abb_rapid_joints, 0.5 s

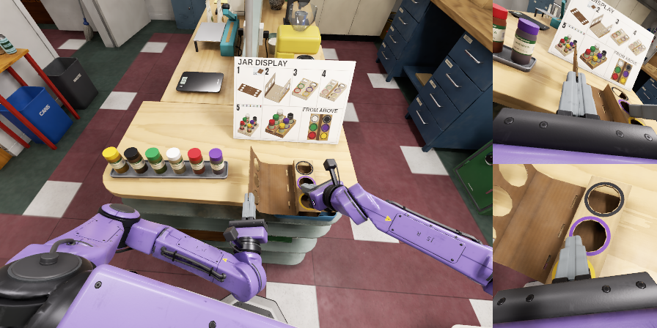R joints 61 52 94 118 27 51 23, 503 -70 55, 50 46 -73, 68 -73 1, 0. L joints 35 31 81 119 -110 139 60, 403 88 90, 98 22 0, 21 -94 28, 1. Torso joints 832. Base. Camera 119 19 659, 57 16 -81, 27 -96 0
T_ROB_R: MoveAbsJ [60.5,52.2,93.7,117.6,27.2,50.7,22.6], vmax, fine, tool0;
T_ROB_R: g_MoveTo 0.0;
T_ROB_L: MoveAbsJ [35.4,31.4,80.7,119.2,-110.5,138.6,59.6], vmax, fine, tool0;
T_ROB_L: g_MoveTo 1.3;
Set_torso [832.5];
Set_base [0.0,0.0,0.0];

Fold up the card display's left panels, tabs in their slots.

T_ROB_R: MoveAbsJ [60.1,51.5,93.2,116.4,27.6,50.6,22.3], vmax, fine, tool0;
T_ROB_R: g_MoveTo 0.3;
T_ROB_L: MoveAbsJ [31.5,26.4,86.8,117.0,-109.1,133.7,31.8], vmax, fine, tool0;
T_ROB_L: g_MoveTo 0.3;
